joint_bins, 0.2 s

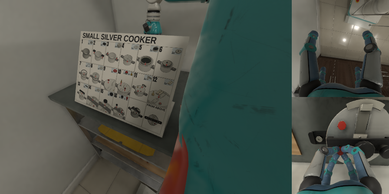R joints 11 85 -10 96 86 -91 47, 367 -569 171, 0 0 -100, 80 -60 0, 10, tips 0 -12 123, 12 0 123, 0 12 123, -12 0 123. L joints 60 80 -71 138 -100 78 -48, 302 298 146, 0 0 -100, -50 -87 0, 126, tips 0 73 123, 73 0 123, 0 -73 123, -73 0 123. Torso joints 511. Base. Head -60 38. Camera 119 -75 297, 39 -68 -62, -87 -50 0

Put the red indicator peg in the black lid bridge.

127 128 128 129 128 128 129 0 128 128 128 128 128 128 128 129 129 128 128 128 128 128 128 128 128 128 128 255 128 128 128 128 128 128 128 128 128 128 128 128 128 128 128 128 128 128
